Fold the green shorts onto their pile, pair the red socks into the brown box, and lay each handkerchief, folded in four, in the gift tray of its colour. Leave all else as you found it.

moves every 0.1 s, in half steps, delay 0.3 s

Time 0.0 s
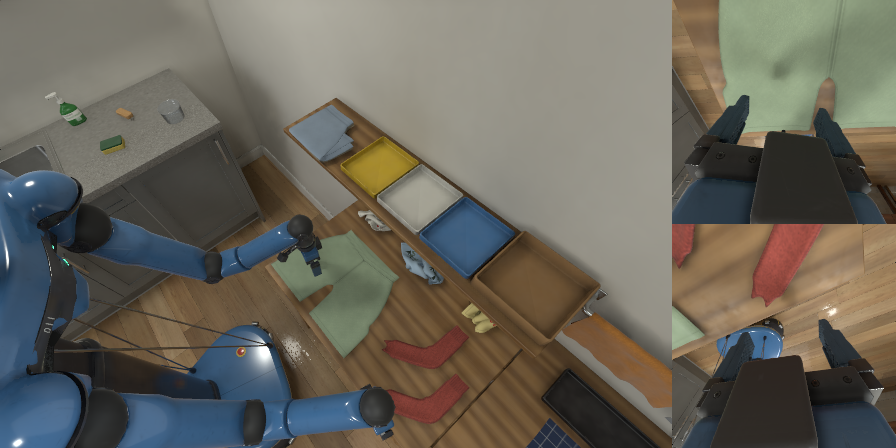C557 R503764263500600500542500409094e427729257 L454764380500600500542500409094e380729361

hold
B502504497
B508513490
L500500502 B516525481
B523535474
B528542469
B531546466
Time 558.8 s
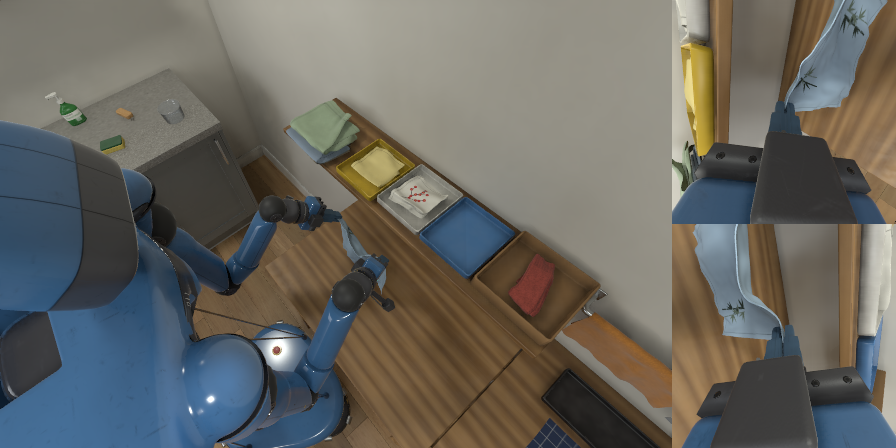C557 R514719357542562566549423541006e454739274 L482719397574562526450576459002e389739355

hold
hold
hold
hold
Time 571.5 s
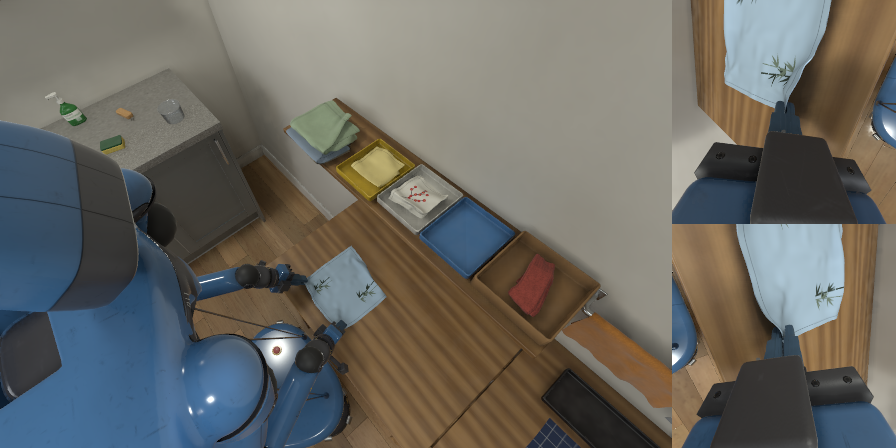C557 R479779328534572561558433547006e425726221 L446780369567572521443567453002e330725337

hold
hold
hold
hold
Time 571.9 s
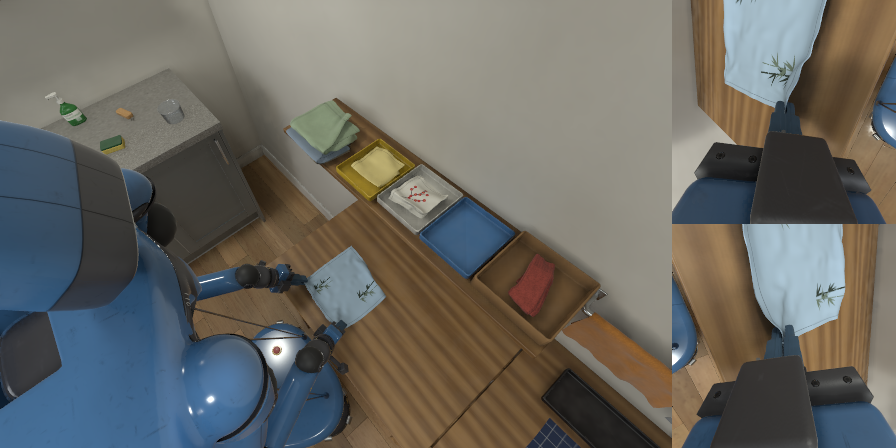C557 R479779328534572561558433547006e425726221 L446780369567572521443567453002e330725337

hold
hold
hold
hold
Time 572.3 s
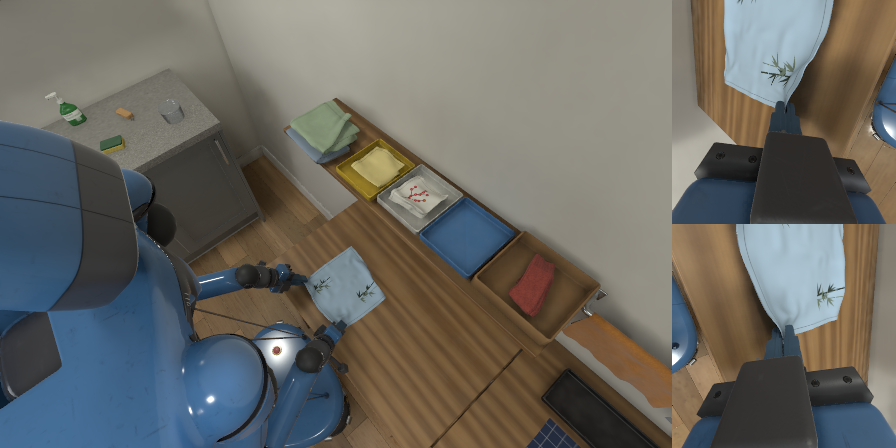C557 R479779328534572561558433547006e425726221 L446780369567572521443567453002e330725337

hold
hold
hold
hold
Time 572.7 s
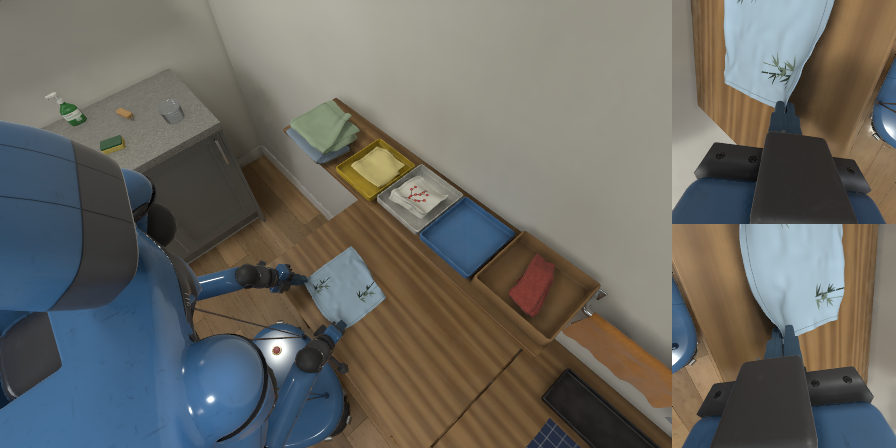C557 R479779328534572561558433547006e425726221 L446780369567572521443567453002e330725337

hold
hold
hold
hold
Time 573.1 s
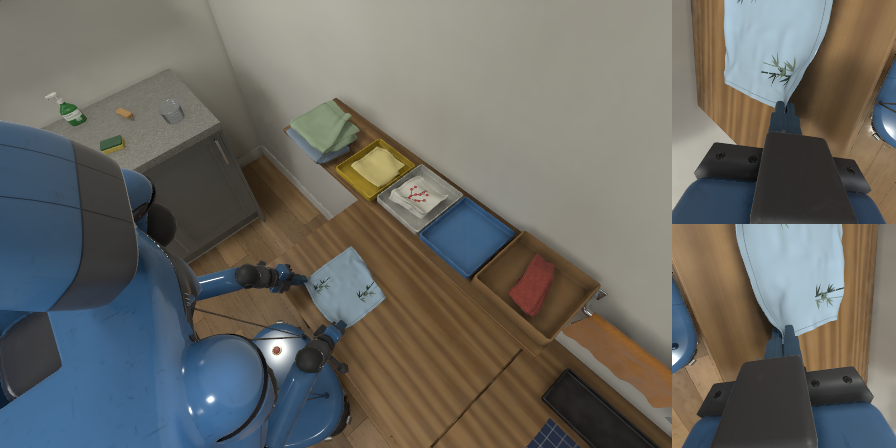C557 R479779328534572561558433547006e425726221 L446780369567572521443567453002e330725337

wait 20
R498502500 L498500500
hold
R498502498 L496498497
R496502497 L496498497
R496502497 L496500497
R498502498 L496500497500500502515
R498500498 L496500497500500502506
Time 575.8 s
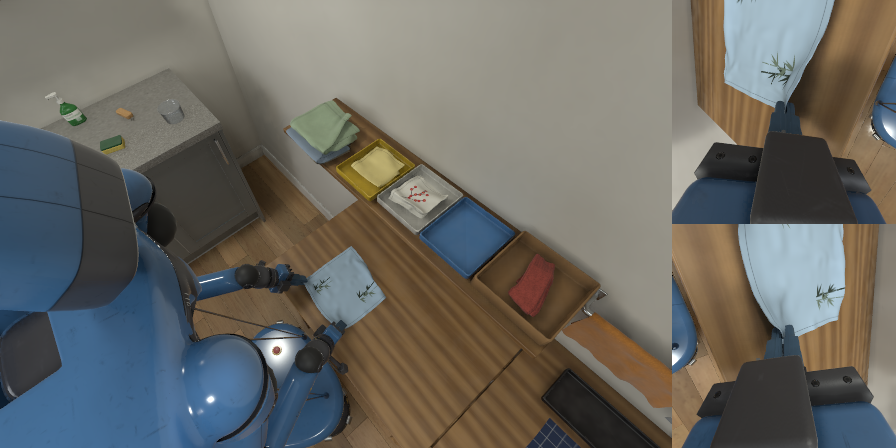C557 R479780328534572561558433547006e425726221 L445780369567572521443567453002e330724337

R496498497500500500515 L498498498500500500518
hold
R498498498 L498496500
hold
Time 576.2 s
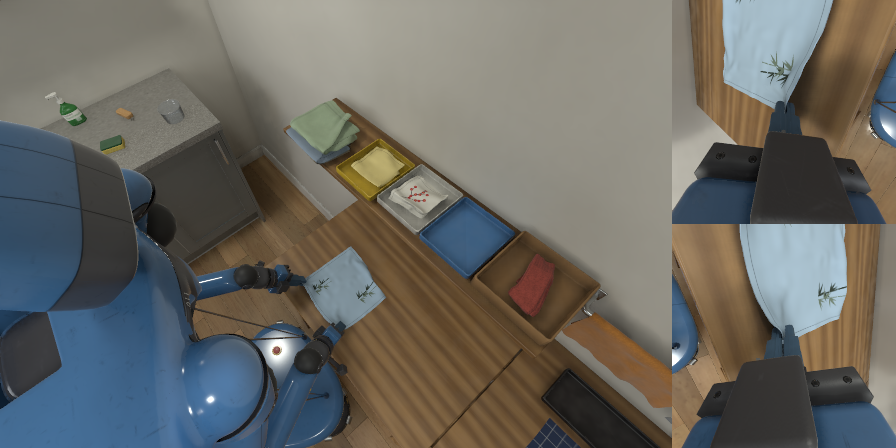C557 R478780327534572561558433547006e425725220 L444780369566572521442567453007e329724337

hold
R495498495 L495500495
R487498488 L487498490
R482494480500498502500 L478494485498502500500
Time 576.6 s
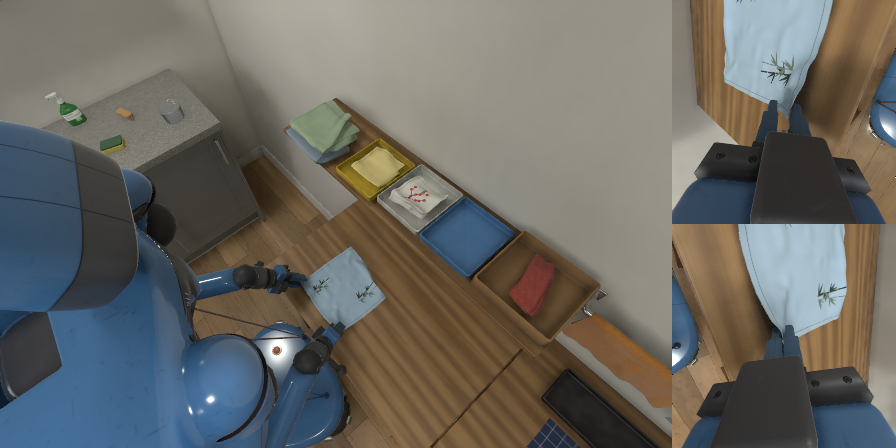C557 R478780327534572561558433547006e425725219 L444779369566572521442567453020e328724337

R481488477499498504516 L472488484496502501506
R490472485495500509500 L481474493491502507500
R501460494492498515505 L494462501486502512511
R508456503489498519500 L505458507484502516500
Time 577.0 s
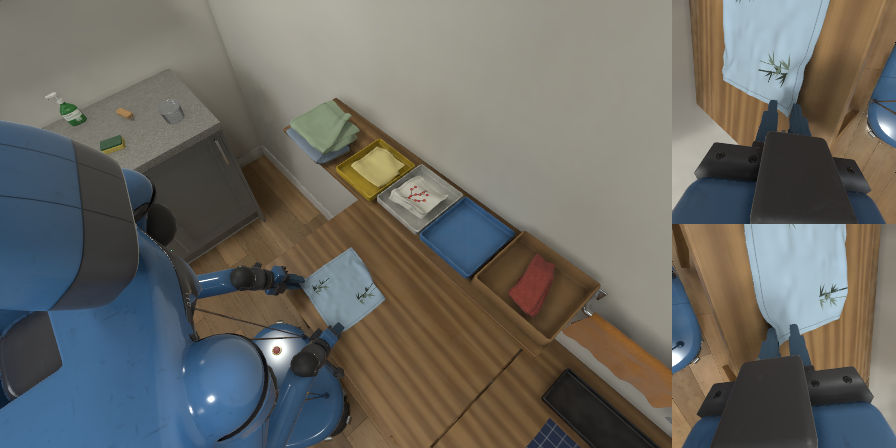C557 R475779325533572561558434547021e425723216 L441779367566572520442567453020e325722338

R511462509487498521503 L513462508481504520513
R518470518485498524500 L520470515479504521500
R525478525483498524500 L527476522479502521500
R530484530483498522500 L535482525481500522500
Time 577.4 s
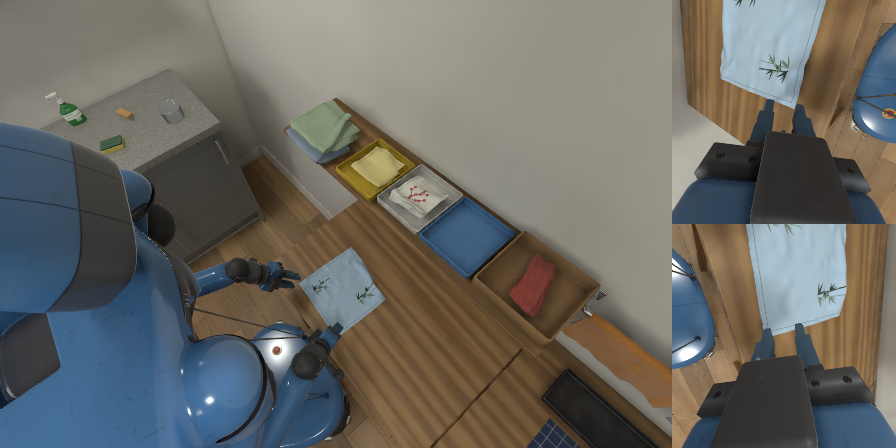C557 R475772322525578557564442551032e420724220 L439771366560579513436557448031e328722331

R534488531483498522500 L537488525483500520500
R532492530486500518500 L537492525486500516500
R528494530490500515506 L533496523488500515505
R519496523492500511500 L524496517491500511500
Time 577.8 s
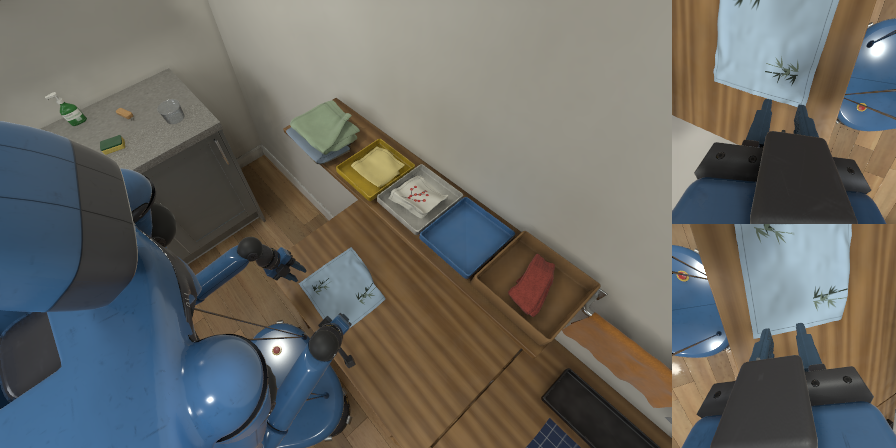C557 R479766327510587548571460558035e425733239 L444766370547588499428538442035e348733333

R513498512495500505500 L515496512493500505500
R505500505498500502500 L507498505498500502500
hold
hold
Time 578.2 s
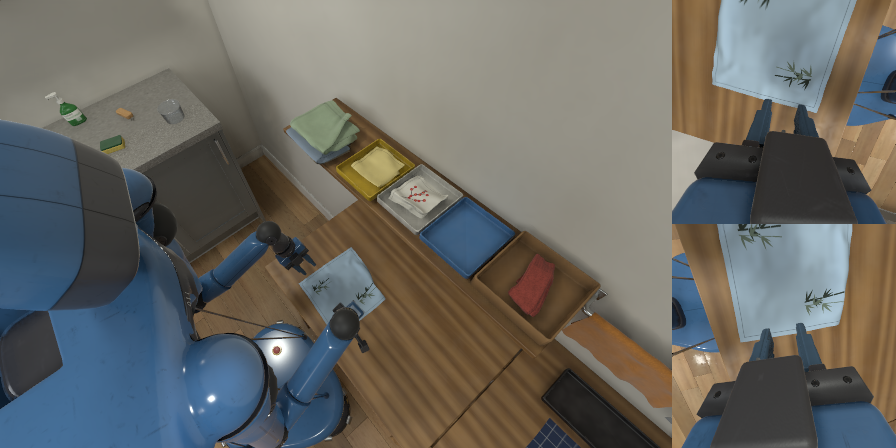C557 R486765334499592540575474561035e436739254 L452765375538592491425525439035e365739341

hold
hold
hold
R503500504498500502500 L506500503498500502500
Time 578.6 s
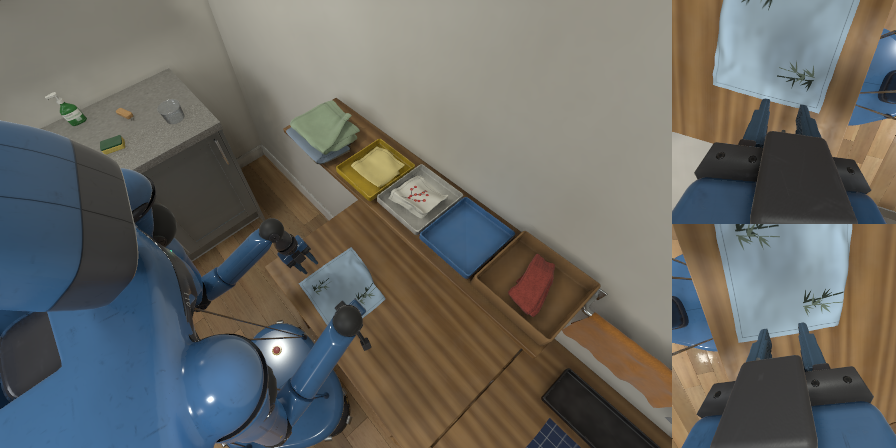C557 R486765334499592539575475561041e437739256 L452764376537592490424524439040e367739342

R505502507497500504500 L514502504497502504500
R511506511495502507500 L523506507495502507500
R514510516493504509500 L531512510493502509500
R516512520492504511500 L535516511492504511500
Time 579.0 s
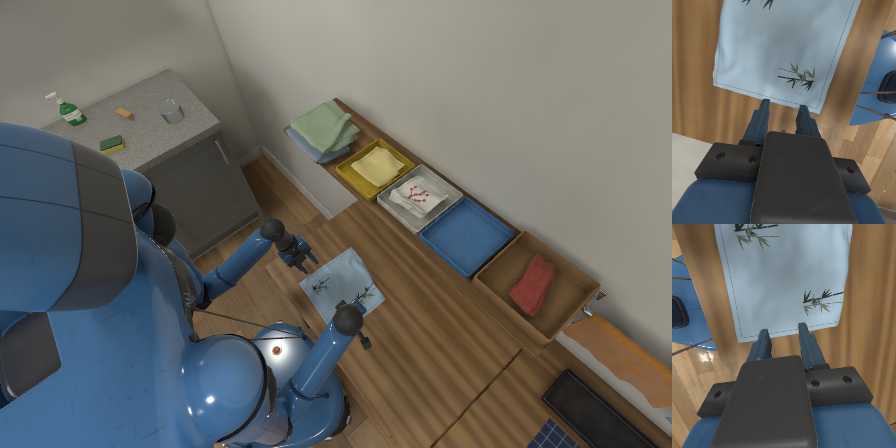C557 R487765335498592538575477561041e438739256 L453765376536593489424522439040e368739343

R516516520490504513500 L535518511492504511500
R516522518488504513500 L533522510490504513500
R514526518490504513500 L529528510490504513500
R510532517490504513500 L523532507490504513500
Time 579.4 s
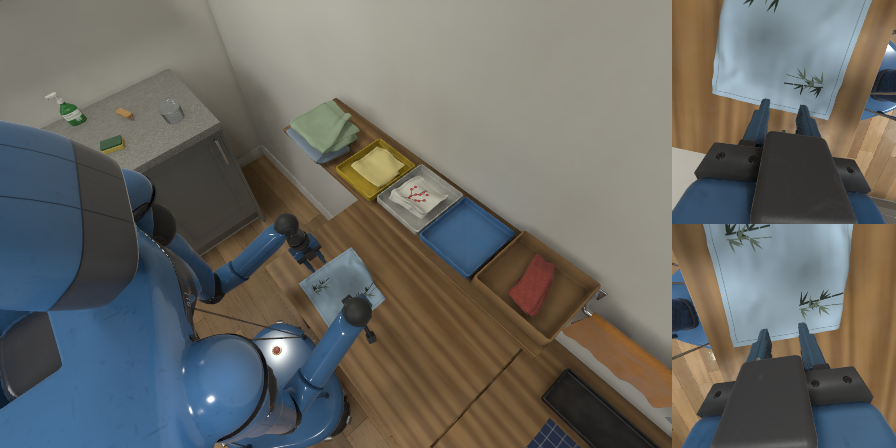C557 R490768338492594533579486560041e443740262 L460768378529594483421514440040e377740348

R510536515492504511500 L520536505492504511500
R508536513 L516536504495502505500
R505534509 L512534504
R501526504 L504526503
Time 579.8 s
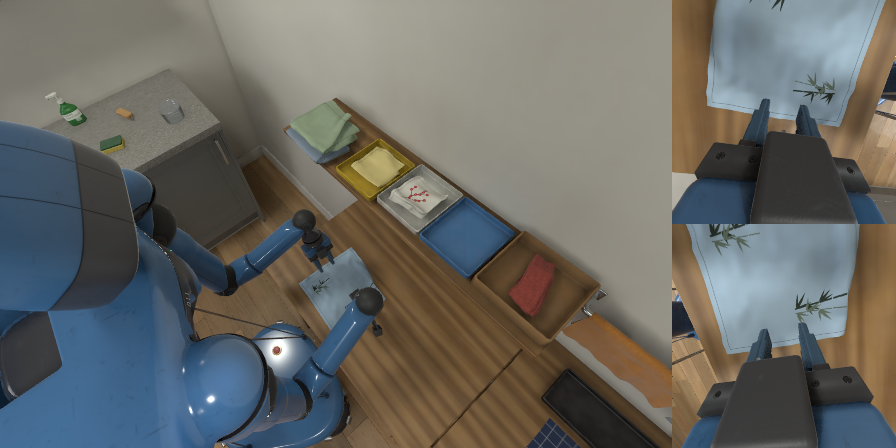C557 R492774342483595526581498558041e450740269 L466774380519595475419501442040e387739355

R502516502 L502518500
R502508502
L500502500
R500500500498500500500
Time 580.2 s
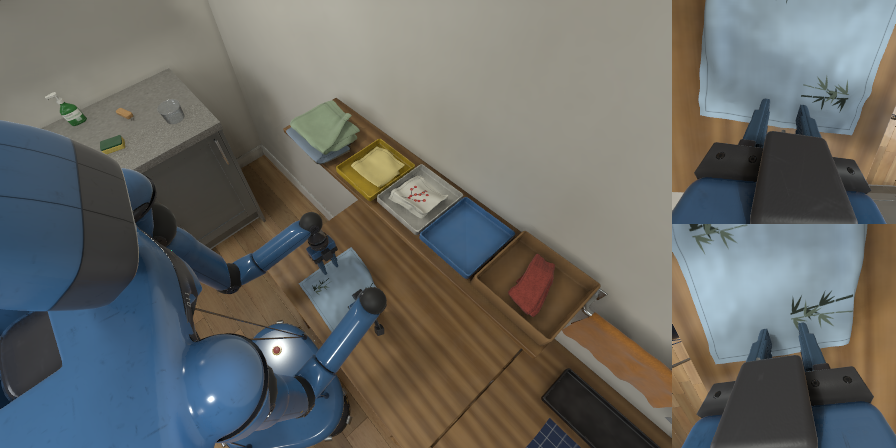C557 R494781344482595526581500558041e451740271 L468781381517595474418499442040e390739356

hold
hold
hold
R498504500 L500504500
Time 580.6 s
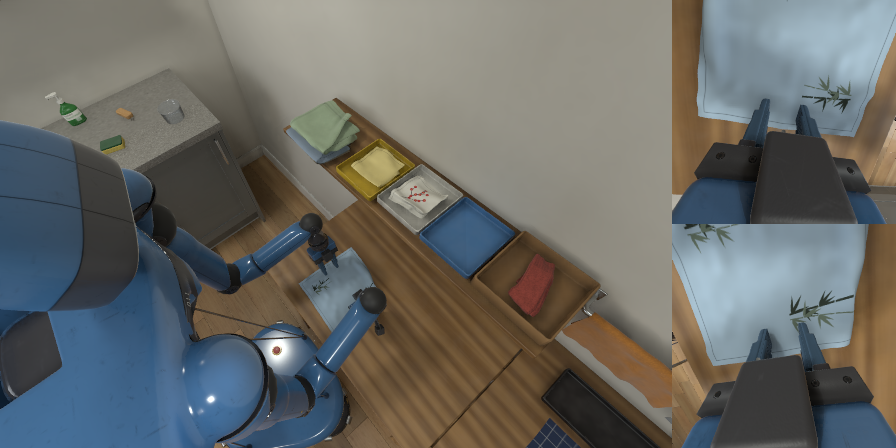C557 R494782344482595525581500558041e452740271 L468782381517595474418499442040e390739356

R500508500 L500510500
R500510500 L500510500
R500506500 L500506500
R500506500
hold
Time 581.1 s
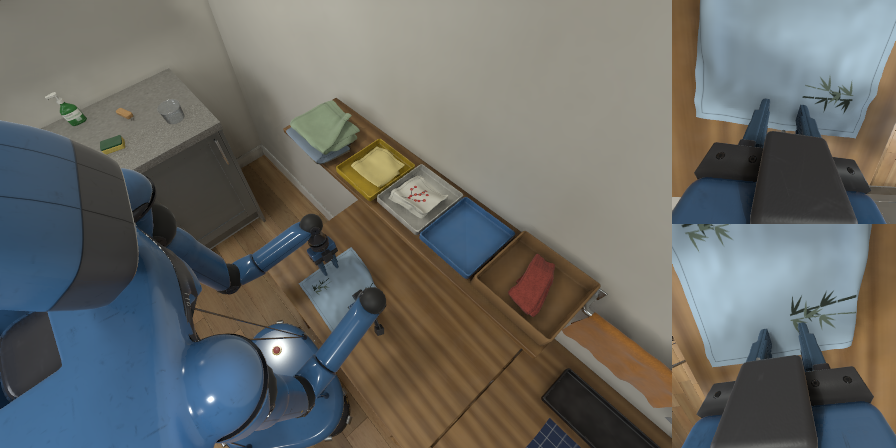C557 R494783344482595525581500558041e451740271 L468783381518595474418499442039e390739356

hold
R500506500500500500493 L500506500500500500494
hold
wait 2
R500504500 L500504500
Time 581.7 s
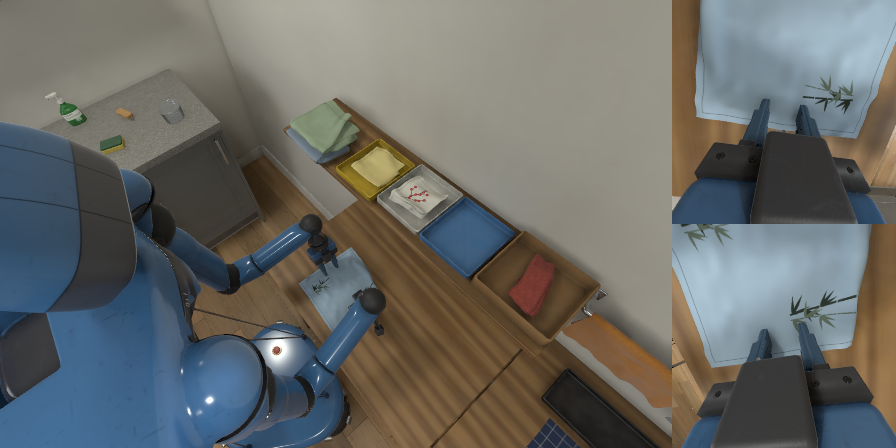C557 R494783344482595525581500558041e451740271 L468783381518595475418500442039e390739356

hold
R500506500500500500493 L500506500500500502493
hold
R500504500 L500504500500500500500
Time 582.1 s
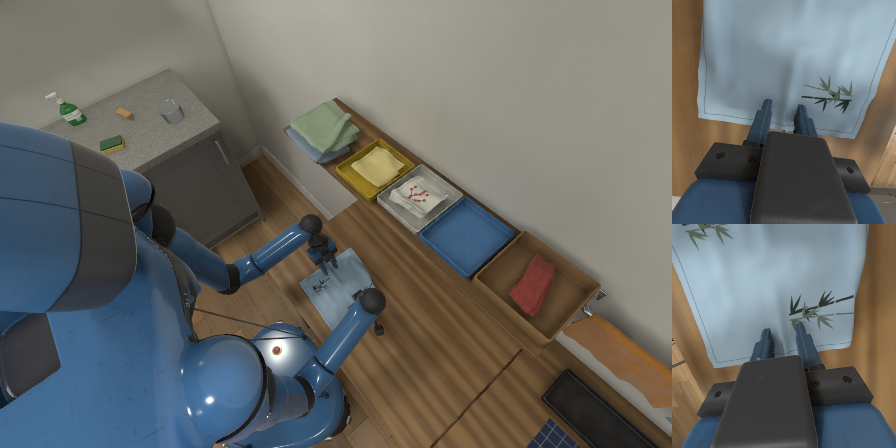C557 R494783344482595525581500558034e451740271 L468783381518595474418500442034e390739356

hold
R500506500500500500493 L500506500500500500493
hold
hold
R500504500
